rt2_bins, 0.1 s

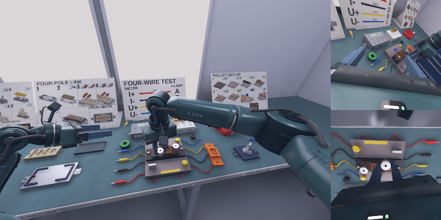R 419 87 92, 0 0 -100, -55 84 0, 25. L 415 311 165, 72 -56 -40, -48 -83 28, 110. Base. Camera 118 15 459, 85 14 -51, 17 -99 0

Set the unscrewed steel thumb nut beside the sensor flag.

0 126 125 120 128 128 128 254 128 128 128 128 128 128 0 128 128 128
